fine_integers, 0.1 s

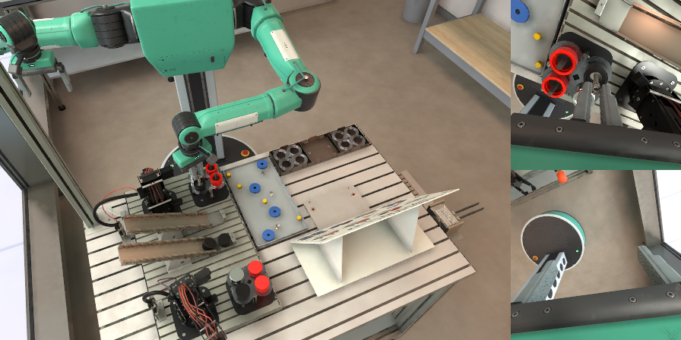R 295 -449 1169, -1 -1 -100, 0 -100 1, 110. L 560 -50 966, 0 0 -100, 44 -90 -1, 12. Base. Camera 1331 -14 1926, -61 12 -78, 21 98 -1
29455,-44914,116857,31341,1,-173,11000,55966,-5018,96572,-30531,-7151,51,1215,0,0,0

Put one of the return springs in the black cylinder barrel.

29464,-44922,116852,31342,2,-178,11000,55976,-5056,96073,-30533,-7143,48,967,0,1,4
